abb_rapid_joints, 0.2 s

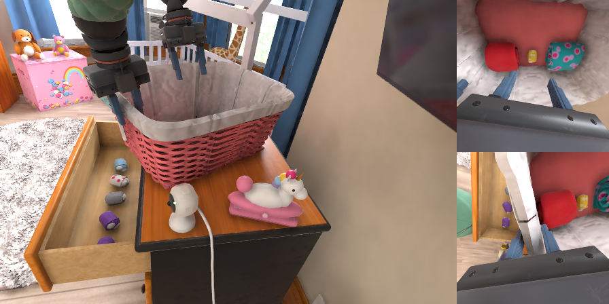R joints -44 138 40 121 99 -60 -8, 691 -232 951, 18 -6 -98, 94 -27 19, 35. L joints 112 2 -117 64 137 -61 110, 909 -229 1009, 0 -37 -93, 88 -44 17, 64. Torso joints 555. Camera 356 -655 1231, 75 36 -56, 52 -84 15
T_ROB_R: MoveAbsJ [-44.2,138.4,40.1,121.5,99.5,-59.8,-8.0], vmax, fine, tool0;
T_ROB_R: g_MoveTo 34.7;
T_ROB_L: MoveAbsJ [112.3,1.8,-117.2,64.0,136.5,-61.1,109.8], vmax, fine, tool0;
T_ROB_L: g_MoveTo 64.0;
Set_torso [555.1];

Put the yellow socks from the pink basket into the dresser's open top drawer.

T_ROB_R: MoveAbsJ [-44.1,138.5,40.0,121.6,99.0,-59.6,-7.4], vmax, fine, tool0;
T_ROB_R: g_MoveTo 24.8;
T_ROB_L: MoveAbsJ [109.1,-2.7,-117.3,58.7,134.1,-64.7,115.8], vmax, fine, tool0;
